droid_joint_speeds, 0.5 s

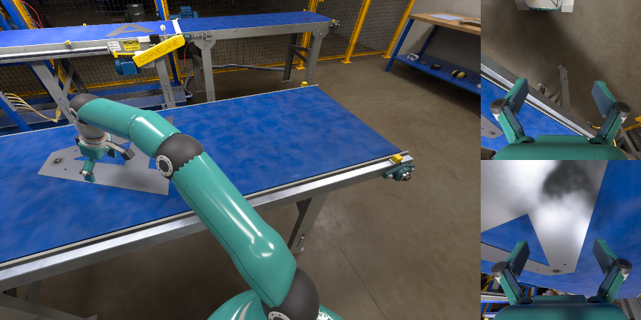R joints 1 49 44 -13 68 -20, 697 -258 30, 32 11 -94, -31 95 0, 96. L joints -24 14 85 -18 89 25, 431 150 157, 0 0 -100, 0 100 0, 96. Torso joints 430. Head -62 45. Camera 99 -72 510, 33 -62 -71, -88 -47 0

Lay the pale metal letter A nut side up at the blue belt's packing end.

[0.02, -0.01, 0.15, -0.01, -0.14, 0.01, 0.00, 0.00, 0.00, 0.00, 0.00, 0.00, 0.00, 0.00, 0.000, 0.00, 0.00]
